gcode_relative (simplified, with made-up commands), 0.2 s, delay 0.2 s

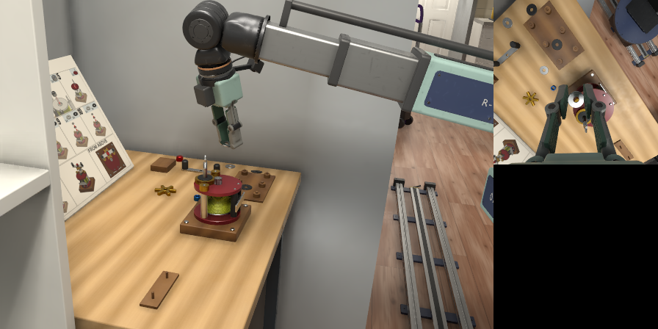R 673 -79 157, -18 -20 -96, -74 68 0, 23. Base. Camera 557 847 466, 8 -93 -36, -99 -10 4

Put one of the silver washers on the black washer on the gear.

G91 G1 X6.8 Y9.6 Z-8.4 A-0.2 B0.8 C1.7 S17.9
